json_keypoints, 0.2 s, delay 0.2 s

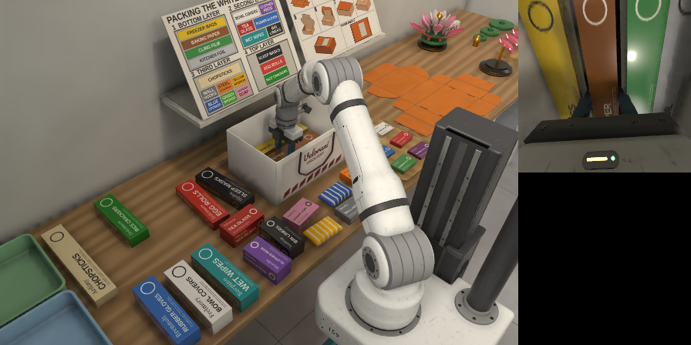R -236 -575 40, 1 0 -100, 3 100 0, 44. Base. Camera 657 221 986, -53 -54 -65, -72 70 0
{"arm": {"points": [-237.0, -574.8, 159.6, -237.3, -606.9, 39.6, -235.3, -542.5, 39.7]}, "base": [0.0, 0.0, 0.000]}

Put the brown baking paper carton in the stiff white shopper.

{"arm": {"points": [-236.5, -574.6, 158.9, -237.1, -614.1, 38.9, -234.6, -534.7, 39.0]}}
